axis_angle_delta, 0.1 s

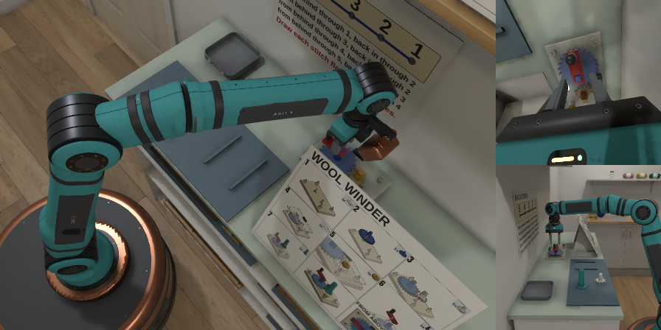R 815 -34 102, 0 0 -100, 91 42 0, 42. Base. Camera 410 -445 1001, 16 41 -90, 96 -28 4

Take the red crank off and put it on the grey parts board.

position: 0.0 -0.2 -0.8
base: 0.0 0.0 0.0
